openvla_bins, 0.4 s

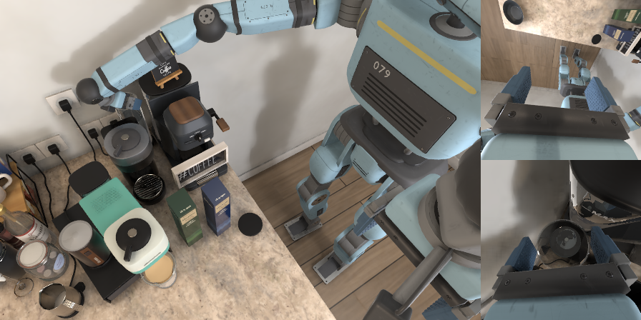R -400 -209 1104, 24 -4 97, 91 34 -21, 94. L 178 110 346, -2 55 84, -52 -72 46, 94. Camera 1076, 2 -55 -84

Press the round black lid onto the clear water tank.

133 100 61 128 123 120 255 128 128 128 128 128 128 255
